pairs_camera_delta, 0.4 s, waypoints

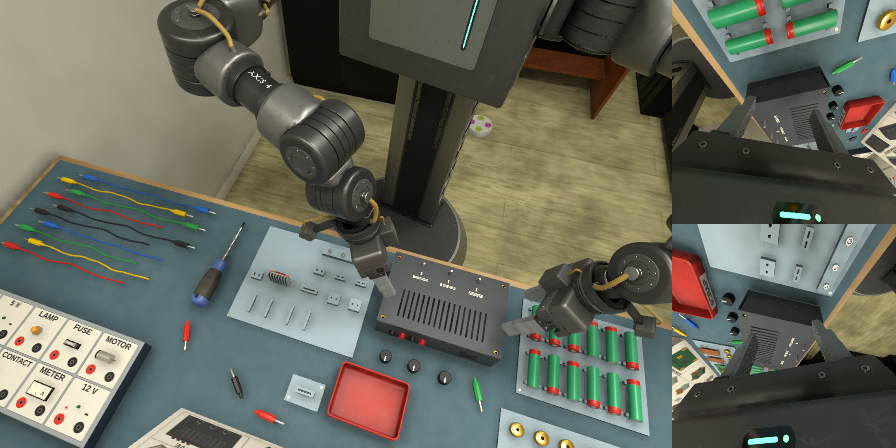R 83 79 668, 37 60 71, -9 -74 67, 76. L 304 141 627, -35 40 85, -67 53 -53, 76. Base. Camera 719, -2 -53 -85

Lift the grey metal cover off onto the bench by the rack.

R: position x=+4 y=-1 z=-1 rotation rx=-6.9 ry=-8.5 rz=-11.5 grip=-4 | L: position x=-4 y=-1 z=+0 rotation rx=-5.5 ry=+4.7 rz=+13.9 grip=-5 | base forward=+0 left=+0 turn_left=+0.0
